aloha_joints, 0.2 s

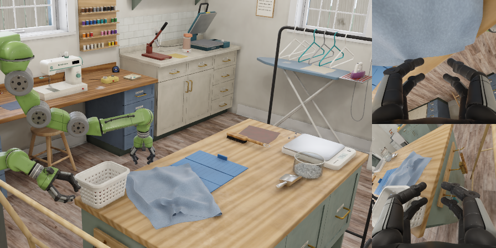R joints -51 -47 83 58 -5 -44 155, 444 181 1034, 65 53 -53, 28 -83 -48, 28, tips 19 -22 146, 18 22 147, -18 22 147, -18 -22 147. L joints 59 23 34 42 30 -119 26, 325 688 961, -13 12 -98, -70 -71 0, 45, tips 19 33 146, 18 -28 145, -18 -27 145, -18 28 146. Torso joints 829. Camera 1706 -711 1924, -58 73 -36, 77 64 5
[1.029, 0.403, 0.591, 0.734, 0.527, -2.075, 0.447, 0.36, 0.019, 0.033, 0.146, 0.018, -0.028, 0.145, -0.018, -0.027, 0.145, -0.018, 0.028, 0.146, -0.883, -0.814, 1.443, 1.010, -0.079, -0.763, 2.707, 0.22, 0.019, -0.022, 0.146, 0.018, 0.022, 0.147, -0.018, 0.022, 0.147, -0.018, -0.022, 0.147, 0.829]

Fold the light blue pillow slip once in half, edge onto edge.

[1.030, 0.407, 0.588, 0.731, 0.527, -2.073, 0.437, 0.37, 0.019, 0.033, 0.147, 0.018, -0.033, 0.146, -0.018, -0.033, 0.146, -0.018, 0.033, 0.147, -0.883, -0.815, 1.443, 1.011, -0.080, -0.763, 2.707, 0.22, 0.019, -0.022, 0.146, 0.018, 0.022, 0.147, -0.018, 0.022, 0.147, -0.018, -0.022, 0.147, 0.829]
